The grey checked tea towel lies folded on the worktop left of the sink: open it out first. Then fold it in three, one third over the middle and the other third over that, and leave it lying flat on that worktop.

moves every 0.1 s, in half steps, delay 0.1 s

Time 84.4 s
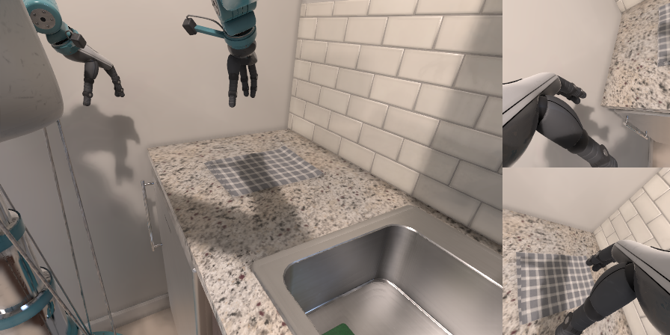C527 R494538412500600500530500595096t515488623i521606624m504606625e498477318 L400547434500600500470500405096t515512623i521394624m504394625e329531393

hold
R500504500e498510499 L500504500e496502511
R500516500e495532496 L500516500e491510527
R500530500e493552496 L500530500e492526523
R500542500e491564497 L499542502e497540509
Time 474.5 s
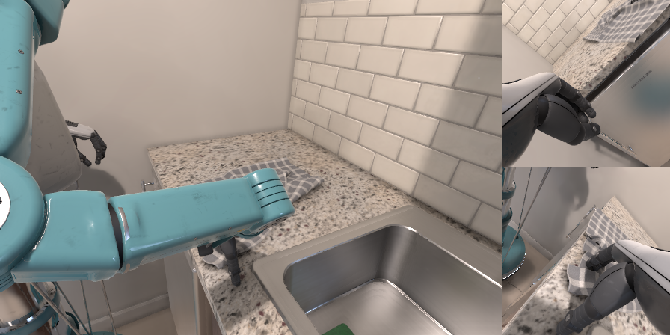C527 R490601346501600500454501589096t515493624i521602625m504606624e449535286 L384593429516598507410518459010t515466624i521441625m504440625e287559393

R503506491m500493501
R503506491m500494501
R506506489i501497501m500494501
R506506489i501498501
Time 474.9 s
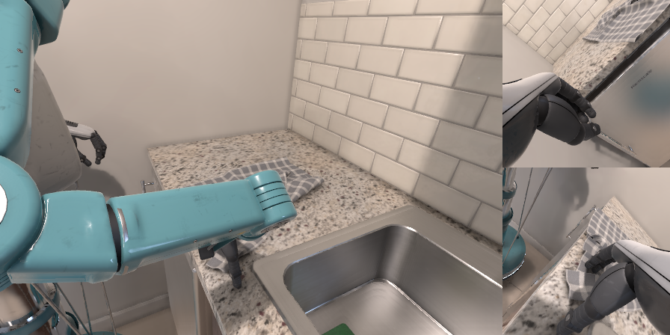C527 R490601344501600500454500589094t515493624i521600625m504602625e449535285 L384594429516598507410518459010t515466624i521441625m504440625e287559393

R506506489
R503506491
R503506492m501496501
Ri500498500
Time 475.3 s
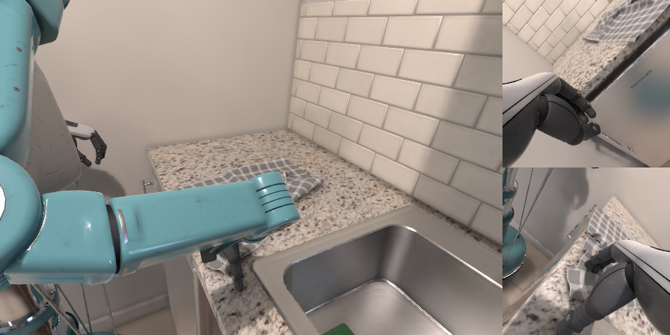C527 R491601343501600500454501589093t515493624i522601626m504601625e449535285 L385593429516598507410518459010t515466624i521441625m504440625e287559393

hold
Rm500497501
Ri499499500
R500498500500500500500i499500500
R501490498497500501500m500497501
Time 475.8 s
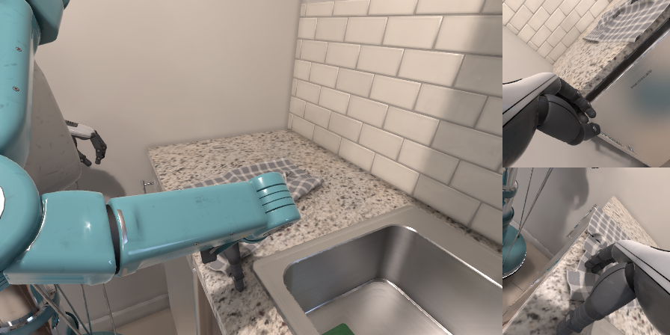C527 R491601343501600500454501589093t515493624i521600625m504601625e449534285 L385593429516598507410518459010t515466624i521441625m504440625e287559393

R501480498495502503500i500501500m500500501
R503472497497516501500i500501500m500503500
R508470496500530500500i500501500m500503499
R508472496500536500500e463508496
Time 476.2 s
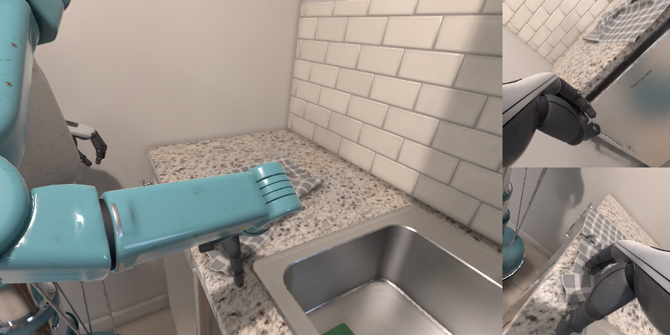C527 R491597342500600499458501591093t515493624i521601625m504599626e449533284 L385593429516598507410518459010t515466624i521441625m504440625e287559393

R508476496500536500500e458520505
R507482498500530500500e465518505
R505488497500522500500
R503494497500512500500
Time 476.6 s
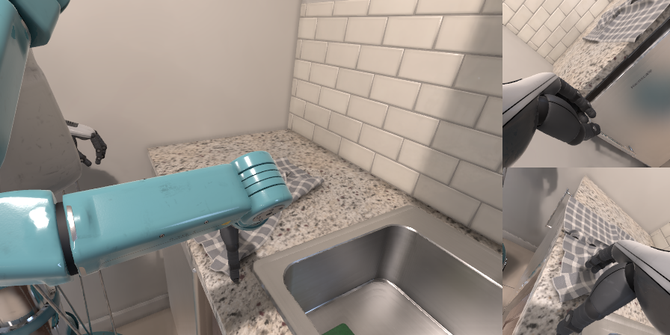C527 R493592342500600499483501599094t515493624i521601625m504601625e441536284 L385594429516598507410518459010t515466624i521441625m504440625e287559393

hold
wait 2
Rt500505500i500494500m500494500
Rt500511500i500489500m500489500
Rt500511500i500489500m500488500
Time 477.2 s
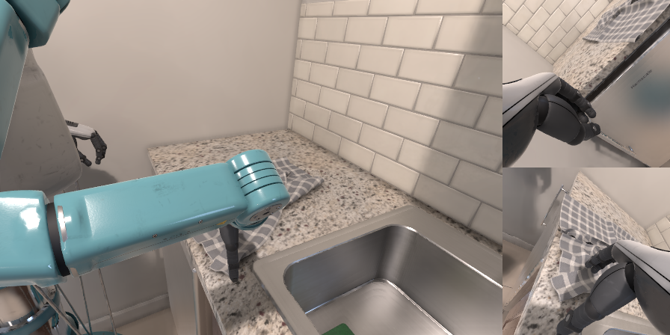C527 R493591341499600499487501599091t515494625i521599626m504600625e439536284 L385593429516598507410518459010t515466624i521441625m504440625e287559393

Rt500510500i500490500m500488500
Rt500510500i500489500m500488500
Rt500510500i500489500m500488500
Rt500510500i500489500m500488500
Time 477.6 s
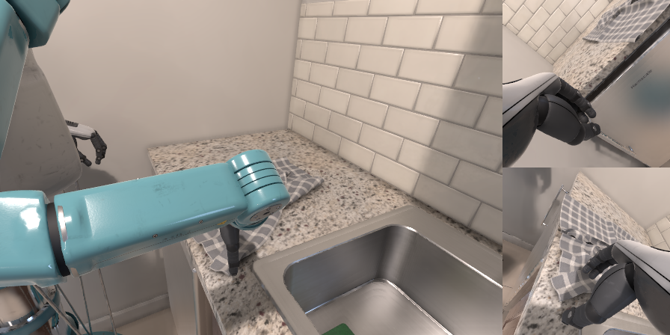C527 R493591341499600499487501599062t515507625i521585626m504584625e439536284 L385593429516598507410518459010t515466624i521441625m504440625e287559393

Rt500509500i500494500m500495500
Rt500509500i500494500m500495500
Rt500501499i500496499
Rt501510498i500489498m500493499
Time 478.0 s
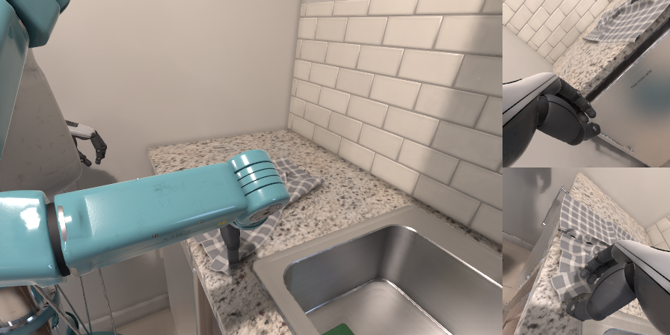C527 R493591341500600499487501599041t515519625i521574626m504574625e439536284 L385593429516598507410518459010t515466624i521441625m504440625e287559393

Rt500501500i500499500m499500500
Rt500509499i500496500m500498500
Rt499498501i500504501m500502501
Rm500501500
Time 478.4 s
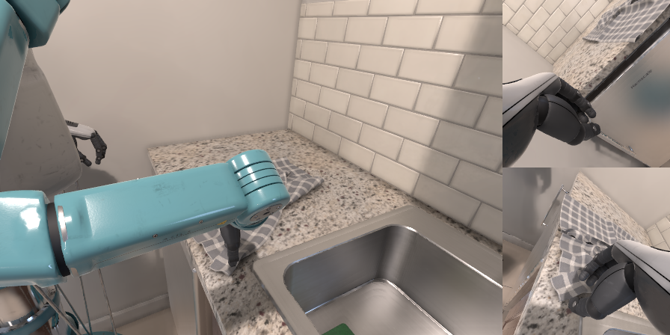C527 R493591341500600499487501599031t516524624i521568625m504570625e439536284 L385593429516598507410518459010t515466624i521441625m504440625e287559393

hold
R499500502500504500500
R499500502500510500500
R497502501501516498500
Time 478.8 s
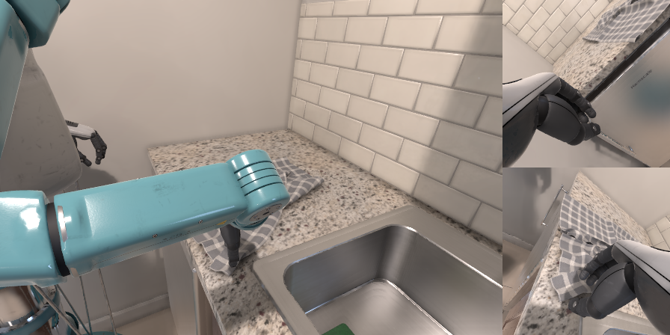C527 R493591341499600499488501599034t515523625i521571625m504571625e439536284 L385593429516598507410518459010t515466624i521441625m504440625e287559393

R494504500501524498500
R491506501501530498500
R491506501502532501500
R491508501502532501500
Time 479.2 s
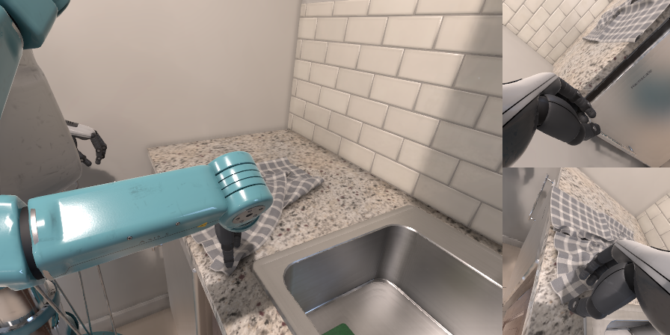C527 R492592342500600499504501600034t515522625i521571625m504572625e433537284 L385593429516598507410518459010t515466624i521441625m504440625e287559393

R492512499503532499500
R491514501503532499500
R489516501501532498500
R492514499500528500500
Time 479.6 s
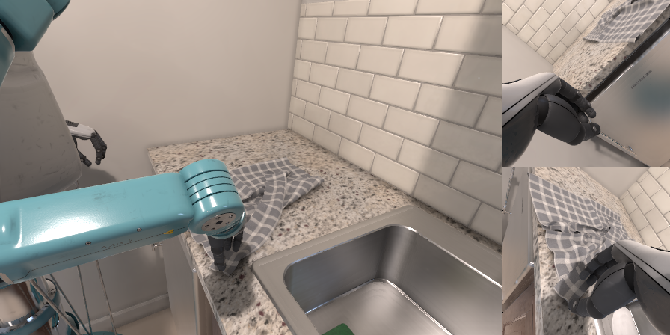C527 R491594342500600500528499596034t515522625i521571625m504572625e424540286 L385593429516598507410518459010t515466624i521441625m504440625e287559393

R494512498500520500500
R496508499500512500500
R498504499500506500500
hold
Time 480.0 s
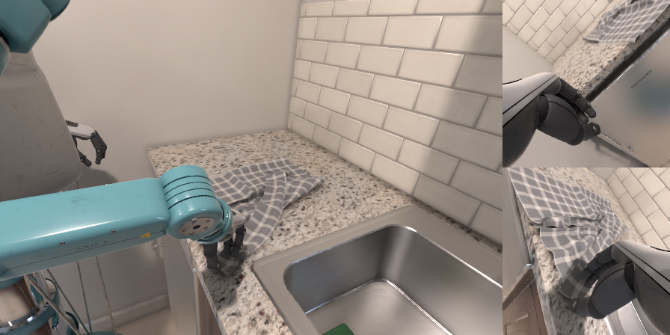C527 R489597342501600500542499591034t515522625i521571625m504572625e417542289 L385593429516598507410518459010t515466624i521441625m504440625e287559393

hold
R500502500
R499508497
R499514497502500501500
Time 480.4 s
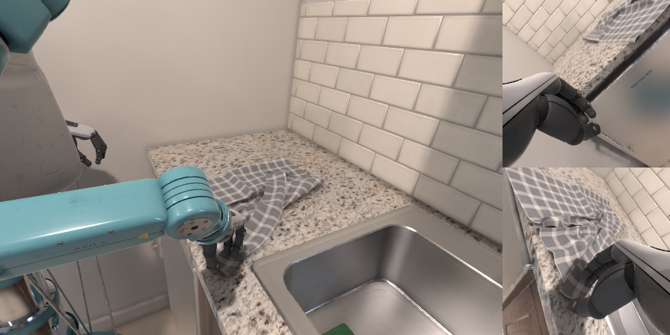C527 R489597342501600500543499590034t515522625i521571625m504572625e417542289 L385593429516598507410518459010t515466624i521441625m504440625e287559393

R500516500
R500512500
R500508500
hold
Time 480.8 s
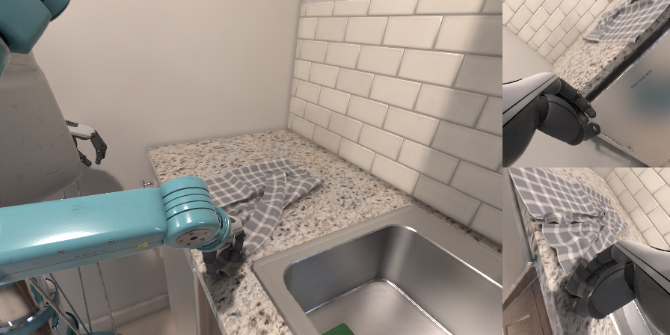C527 R489600341500600501543499590034t515522625i521571625m504572625e417542290 L385593429516598507410518459010t515466624i521441625m504440625e287559393

hold
hold
R500502500
hold
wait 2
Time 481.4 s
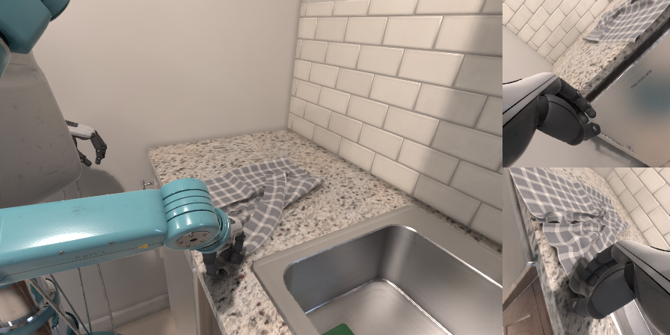C527 R489601341500600501543499590034t515522625i521571625m504571625e417543290 L385593429516598507410518459010t515466624i521441625m504440625e287559393

Ri501500500
hold
hold
R500502500
hold
hold
hold
R500502500
Ri499501500
hold
hold
R500502500m500500501
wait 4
Ri501501500m501500500
hold
hold
Rt500506500i500496500m500494500
R499502502
Rt500506500i500496500m499494500
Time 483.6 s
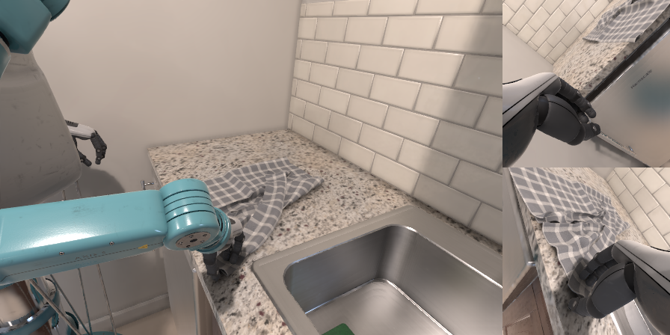C527 R489601342501600502543498590030t515525625i521570625m505568626e417543290 L385593429516598507410518459010t515466624i521441625m504440625e287559393

Rt500506500i500495500m499494500
Rt500505500m500494500
R501500498t500505500i500495500m500494500
Rt500506500i500495500m500494500
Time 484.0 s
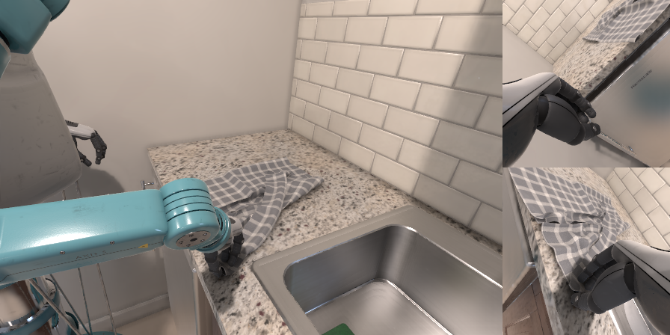C527 R489601342501600502543498590017t515532625i521565625m504562626e417543290 L385593429516598507410518459010t515466624i521441625m504440625e287559393

R500502500i500495500m500494499
Rt500506499i500495500m500494499
Rt500506499i500495500m500494499
Rt500506500i500495500m500495500
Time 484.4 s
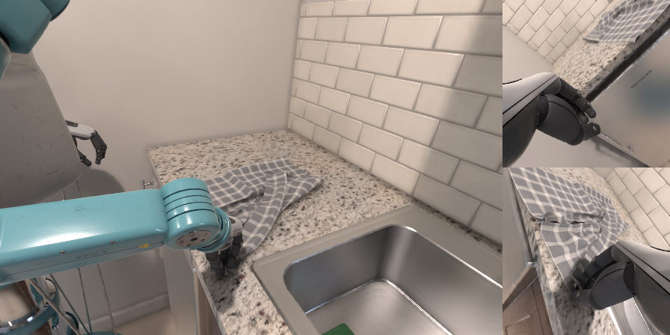C527 R489601342500600501543499590006t515536625i521559626m504556626e417543290 L385593429516598507410518459010t515466624i521441625m504440625e287559393

Rt500506500i500494500m500494500
R501502498t500502499i500494500m500499499
R499502497i500493499
Ri500492498
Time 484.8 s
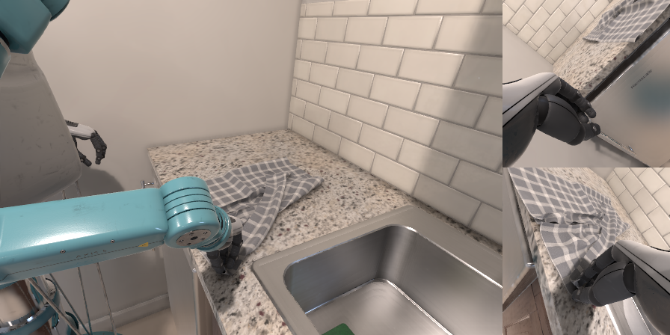C527 R489600342501600501543498590003t515537626i522555627m504554626e417543290 L385594429516598507410518459010t515466624i521441625m504440625e287559393

Rt501510498i499494498m501496499
R500500500t502522493i498488495m501493497
Rt504532486i497482491m501490495
R500502500t504533484i498479489m500489494
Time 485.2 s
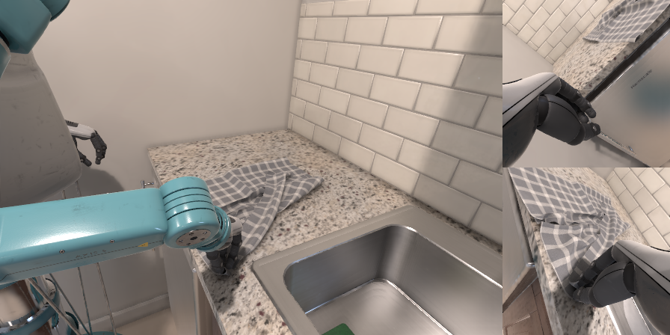C527 R489600342500600501543499590000t514538625i521553626m504553625e417543290 L385593429516598507410518459010t515466624i521441625m504440625e287559393

hold
R501502503i497480490
Rm502492496
hold
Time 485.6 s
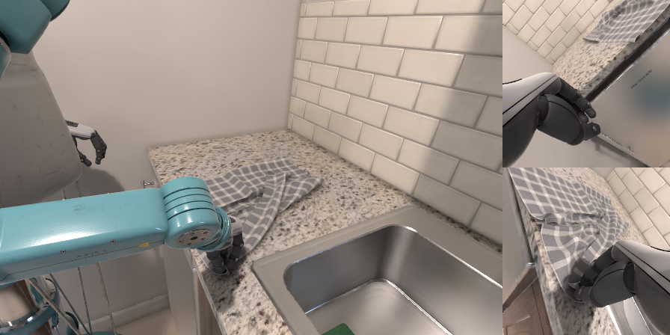C527 R489601342500600501543499590000t514540625i520553626m503550624e417543290 L385593429516598507410518459010t515466624i521441625m504440625e287559393

R501500503i499479490
hold
R501502503
R501502503
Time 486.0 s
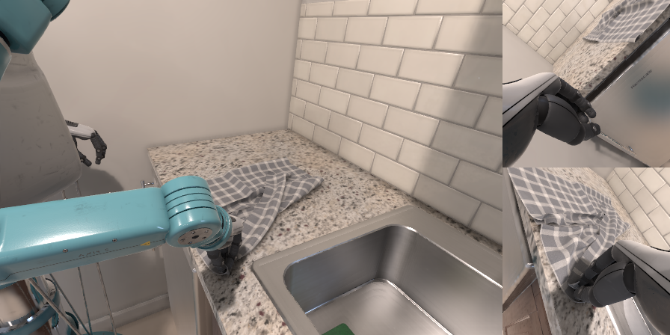C527 R489600342500600501543499590000t514540625i521553626m505550624e417543290 L385593429516598507410518459010t515466624i521441625m504440625e287559393

hold
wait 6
R501490504
R499480508498500499500
R500472513
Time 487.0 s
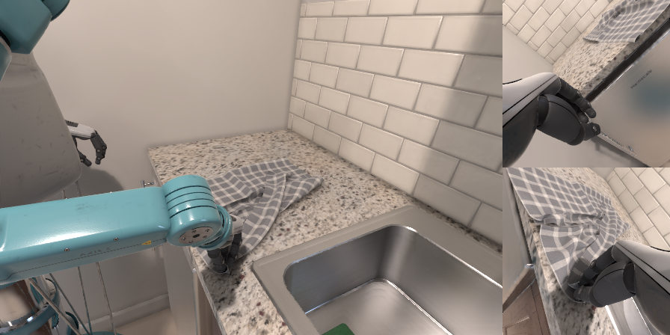C527 R489600343500600501543499590000t514540625i521553626m505550624e417543290 L385593429516598507410518459010t515466624i521441625m504440625e287559393

R498470518497502501500
R497470522497504501500
R496472526500504500500
R494474523
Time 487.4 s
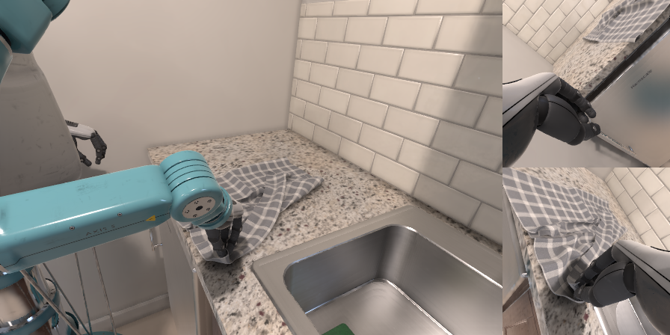C527 R489594346500600499544501590000t514540625i521553626m505551624e418543290 L385593429516598507410518459010t515466624i521441625m504440625e287559393

R496480518500502500500
R499488510500502500500
hold
hold
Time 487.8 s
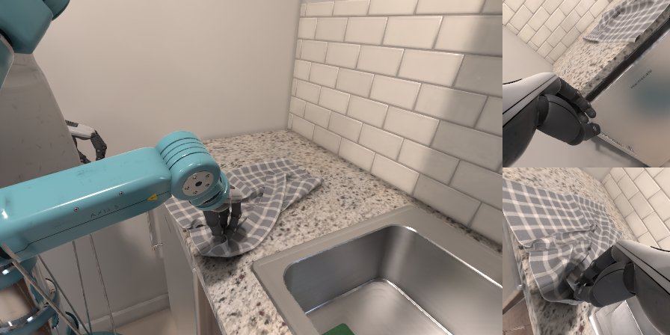C527 R488589350500600499546500589000t514540624i521553626m505551624e419544291 L385593429516598507410518459010t515466624i521441625m504440625e287559393

hold
R496494507497502503500
R490486516489502507500
R485474527481502513500
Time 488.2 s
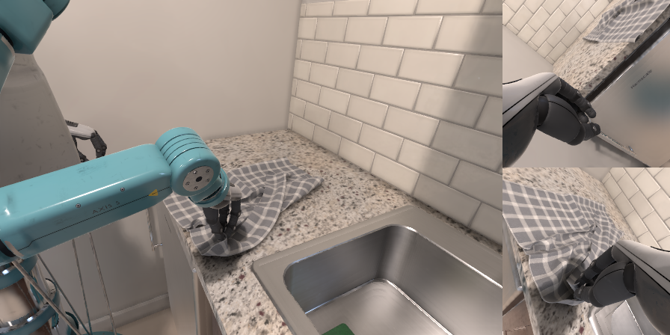C527 R488589351500600499547501589000t514540624i521553626m505551624e419544291 L385593429516598507410518459010t515466624i521441625m504440625e287559393

R481466532473504516500e573506501
R477464539471508518500e595502505
R473464544471508518500
R468470551476510515500
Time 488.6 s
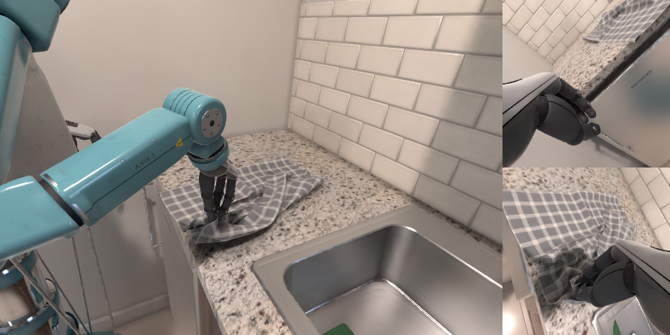C527 R483582358487597479548524584000t514540624i521553626m505550624e433545292 L385593429516598507410518459010t515466624i521441625m504440625e287559393

R464474557481512513500e585516548
R461480561486512510500e590502541
R461486559489512509500e590492539
R461496559494514504500e576490538
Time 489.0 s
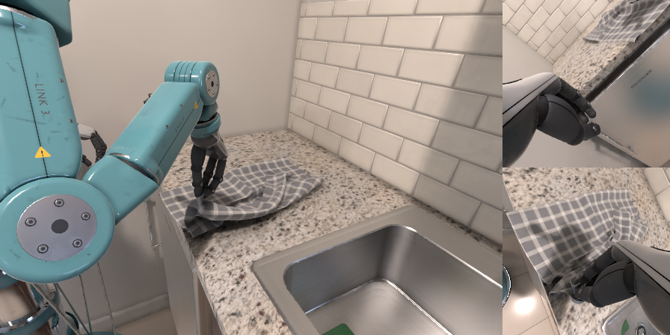C527 R474576369477592468552539576000t514540624i521553626m505550624e452548300 L385594429516598507410518459010t515466624i521441625m504440625e287559393

R459504558500516500500e560488535
R457512557505516497500e539498534
R458518556508518496500e512516540
R459524554511518493500
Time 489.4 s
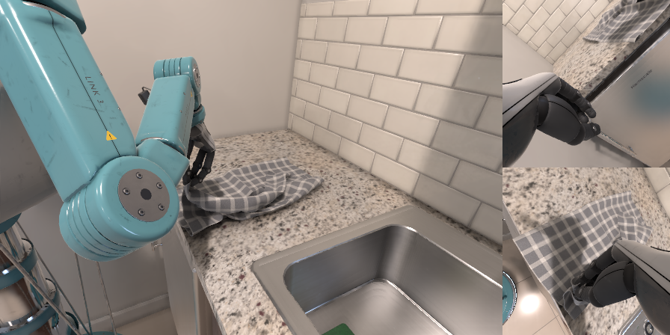C527 R466578381475592470561539569000t514541624i521553626m505550624e465546308 L385593429516598507410518459010t515466624i521441625m504440625e287559393

R459530552512518489500
R463536549515518486500
R467538542516518484500
R475532532515514486500e450524504
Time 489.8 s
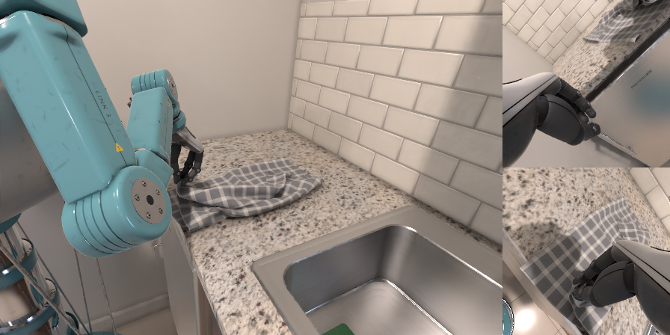C527 R458585392480596482573527563000t514541624i521553626m505550624e461553316 L385593429516598507410518459010t515466624i521441625m504440625e287559393

R482524521512510489500e458518501
R490512511506506494500
R497504503
hold
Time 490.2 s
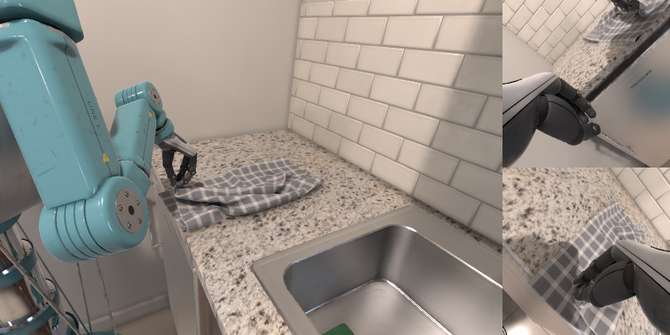C527 R455589397485598490578518560000t514541624i521553626m505550624e453557317 L385593429516598507410518459010t515466624i521441625m504440625e287559393

hold
R500500500
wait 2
R499500502
R496504507501500496500
R491510514504502495500
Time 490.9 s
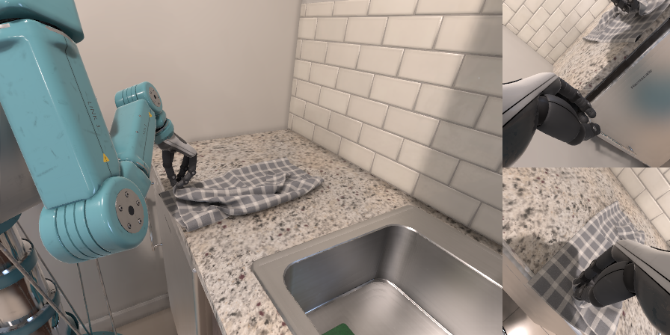C527 R455589397485598490578518560000t514541624i521553626m505550624e453557317 L385593429516598507410518459010t515466624i521441625m504440625e287559393

R487514519504502493500
R485516520505502491500
R485520520505502491500
R487520519507502492500
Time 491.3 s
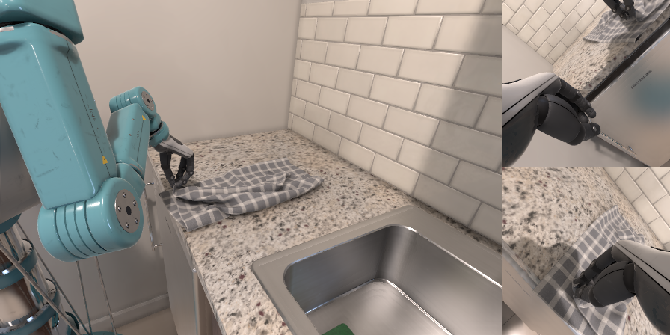C527 R453592400490599492580512559000t514541624i521553626m505550624e450558319 L385593429516598507410518459010t515466624i521441625m504440625e287559393

R489520515506502494500
R489518513504502493500
hold
hold
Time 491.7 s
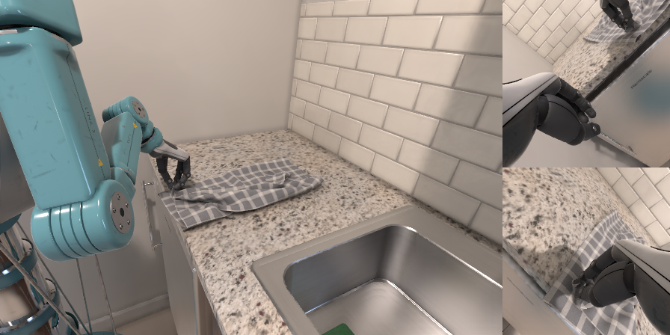C527 R450596404496600496581506558000t514541624i521553626m505550624e447560320 L385593429516598507410518459010t515466624i521441625m504440625e287559393

R500500500
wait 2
Rt505530486
Rt504519491i499488494m499499498
Rt502499498i500506499m499512500
Rt501484500i499513499m499517501
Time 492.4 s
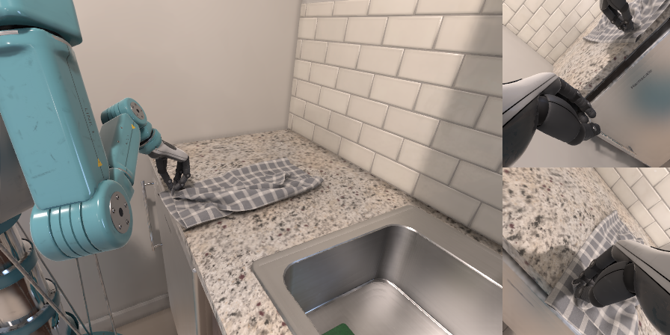C527 R450596404496600497581505558000t514541624i522553626m504551624e446560320 L385593429516598507410518459010t515466624i521441625m504440625e287559393

Rt501480501i499517500m500515501
Ri500515500m500512501
Rt500493500i500507500
Ri500502500
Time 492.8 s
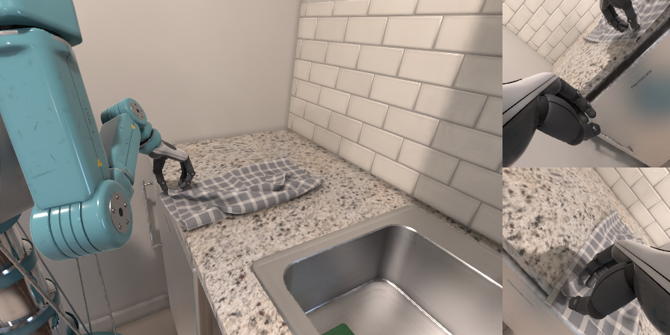C527 R450596404496600497581505558032t515523624i521571625m504569625e446560320 L385593429516598507410518459010t515466624i521441625m504440625e287559393

Rm500501500
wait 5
R498500499
R492500499
R485498499501500503500
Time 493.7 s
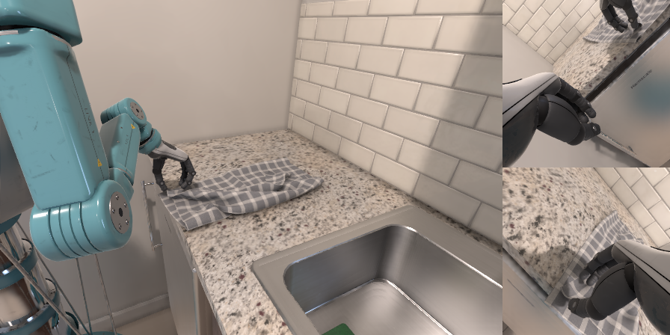C527 R450596404496600497581505558034t515522624i521571625m504571625e446560320 L385593429516598507410518459010t515466624i521441625m504440625e287559393

R481492500
R480486502499500504500
R484478505496500505500
R490474505496500505500
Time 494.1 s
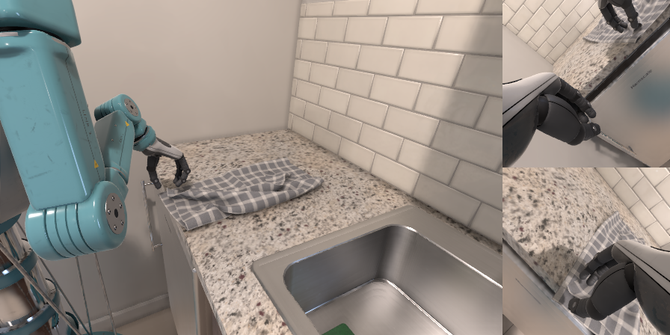C527 R446594405494600497581507558034t515522624i521571625m504571625e444561321 L385593429516598507410518459010t515466624i521441625m504440625e287559393

R498464506494500506500
R504458506493500508500
R507460504496500507500
R505468504496500505500
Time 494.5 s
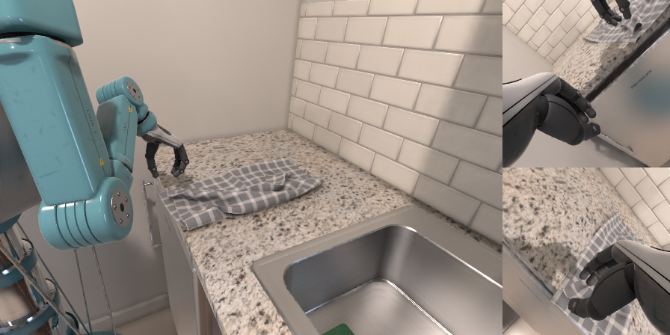C527 R446586406489599493581513558034t515522624i521571625m504571625e444562327 L385593429516598507410518459010t515466624i521441625m504440625e287559393

R504482501497500503500
hold
R500500500
hold
R502500501
R511494504501498498500
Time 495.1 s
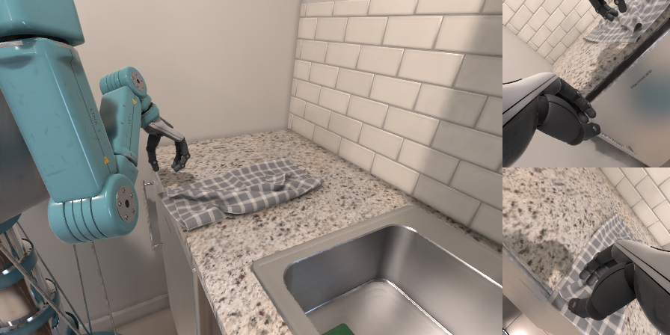C527 R446583406487599491580516557034t515522624i521571625m504571625e444563331 L385593429516598507410518459010t515466624i521441625m504440625e287559393

R525486508503494499500e526494504
R542476514503488497500
R559468518504482493500
R575464523507478492500
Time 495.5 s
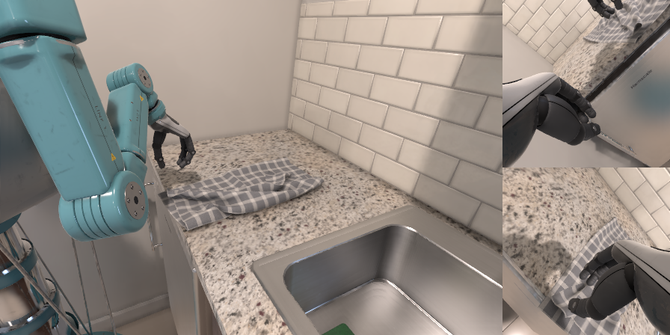C527 R451580407489599492578514561034t515522624i521571625m504571625e449562332 L385593429516598507410518459010t515466624i521441625m504440625e287559393

R587464525507476492500
R594470527506476494500
R596480528506474496500
R597486531505474497500
